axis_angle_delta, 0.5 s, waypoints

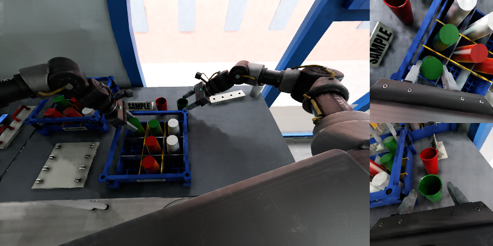R 593 -171 934, 20 77 -61, 97 -26 0, 76. L 525 89 950, -1 -36 -93, -100 1 1, 48. Base. Head -17 54. Camera 120 -21 1451, 56 -17 -81, -29 -96 0

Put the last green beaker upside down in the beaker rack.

right position: 0.6 2.3 -1.9; rotation: -0.45 -0.89 0.07 0.4; gripper: 3.8
left position: -0.1 0.0 -1.5; rotation: -0.19 -0.89 0.40 0.1; gripper: 3.8
base: 0.0 0.0 0.0
